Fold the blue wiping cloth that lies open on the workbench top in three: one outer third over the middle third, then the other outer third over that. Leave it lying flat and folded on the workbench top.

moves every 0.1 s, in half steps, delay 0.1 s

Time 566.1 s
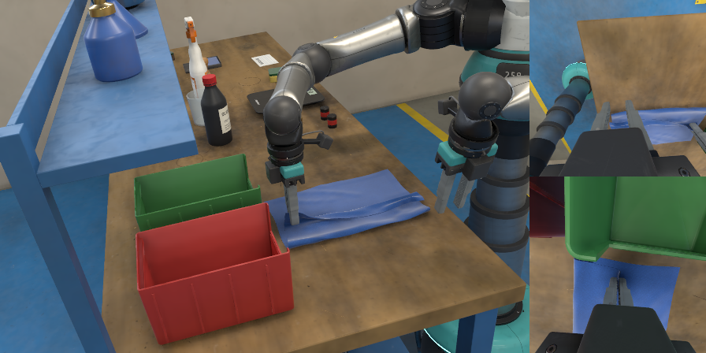C530 R496649464500600500473500596002e515589529 L564630436493597525403500474026e635579423

R500500500500500500495
R500500500
hold
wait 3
R500486496
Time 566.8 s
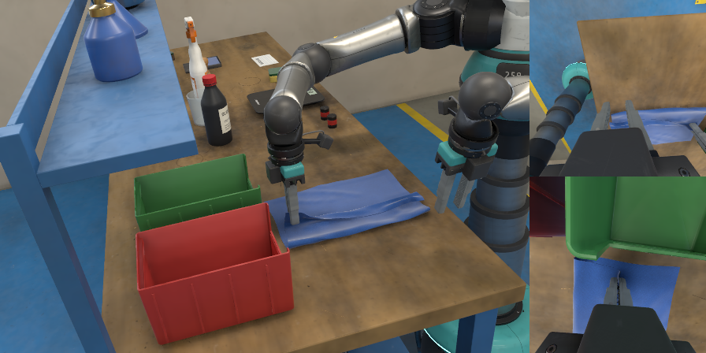C530 R496649464500600500473500596002e515589529 L564630436493597525403500474026e635579423

R502470490
R503462484
R506460478
R508462473498500499500
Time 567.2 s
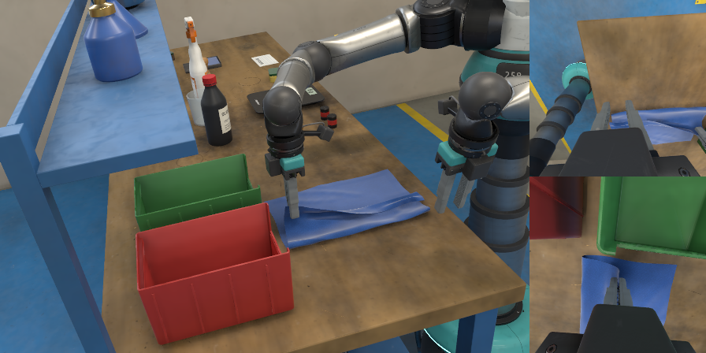C530 R496643461500600500473500596002e515587527 L564630436493597525403500474026e635579423

R508464468496500498500
R510468465495500497500
R511472461492500498500
R511482463490500498500
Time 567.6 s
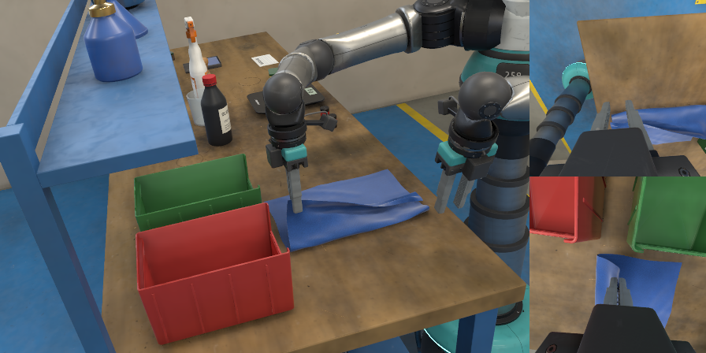C530 R498635454501600497473503596002e515585521 L564630436494597525403500474026e635579423

R509490467488500497500
R506496472486500496500
R506498477488500497500
R504498486492500498500
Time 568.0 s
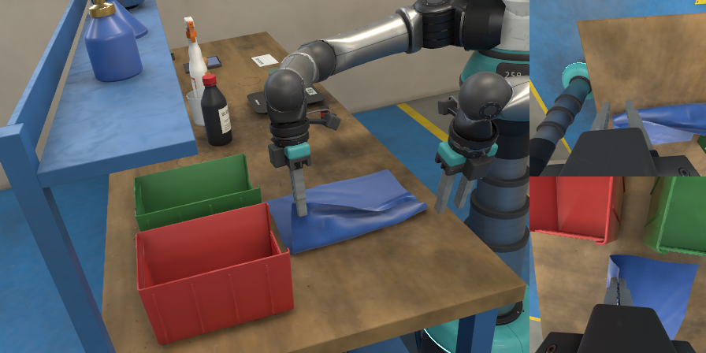C530 R500633448503599488474512596002e516584519 L564630436493597525403500474026e635579423

R503500495
hold
hold
hold
R498504510496500498500e494496522
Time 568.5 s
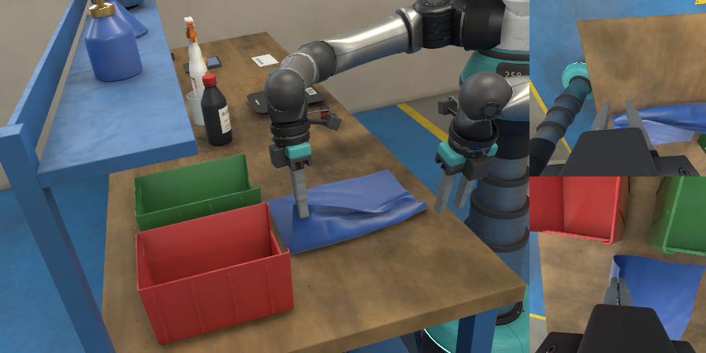C530 R501633446504599486474514595002e516585519 L564630436493597525403500474026e635579423

R493508519490500498500
R490510526485500495500
R492512527481500493500
R494518528480500495500
